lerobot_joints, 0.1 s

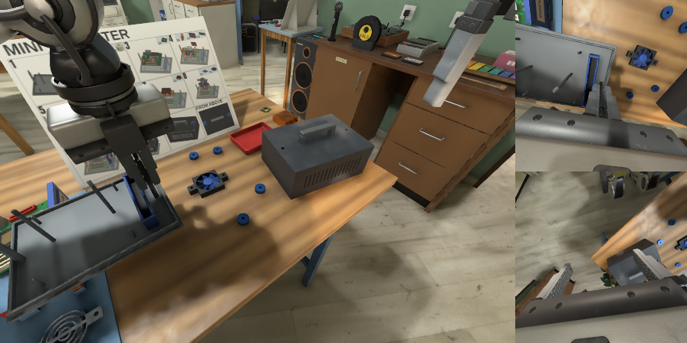R joints -12 126 37 110 -50 96 -142, 340 -295 260, 0 0 -100, 0 100 0, 110. L joints 118 41 -102 118 -69 87 104, 360 133 138, 1 0 -100, 50 -87 0, 8. Torso joints 380. Base. Head -6 45. Camera 122 -8 371, 71 -7 -70, -10 -100 0
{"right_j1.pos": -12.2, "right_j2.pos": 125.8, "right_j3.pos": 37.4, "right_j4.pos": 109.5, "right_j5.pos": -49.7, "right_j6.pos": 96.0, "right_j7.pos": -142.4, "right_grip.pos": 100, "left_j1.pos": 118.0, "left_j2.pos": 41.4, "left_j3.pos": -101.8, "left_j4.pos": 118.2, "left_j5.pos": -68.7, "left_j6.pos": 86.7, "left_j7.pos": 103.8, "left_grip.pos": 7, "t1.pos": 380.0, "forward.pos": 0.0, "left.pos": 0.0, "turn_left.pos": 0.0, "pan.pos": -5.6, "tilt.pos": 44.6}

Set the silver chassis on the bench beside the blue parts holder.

{"right_j1.pos": -12.1, "right_j2.pos": 125.6, "right_j3.pos": 37.3, "right_j4.pos": 109.7, "right_j5.pos": -49.8, "right_j6.pos": 96.0, "right_j7.pos": -142.3, "right_grip.pos": 100, "left_j1.pos": 116.8, "left_j2.pos": 30.9, "left_j3.pos": -101.8, "left_j4.pos": 116.5, "left_j5.pos": -67.9, "left_j6.pos": 83.6, "left_j7.pos": 111.7, "left_grip.pos": 0, "t1.pos": 380.8, "forward.pos": 0.0, "left.pos": 0.0, "turn_left.pos": 0.0, "pan.pos": -5.6, "tilt.pos": 44.6}
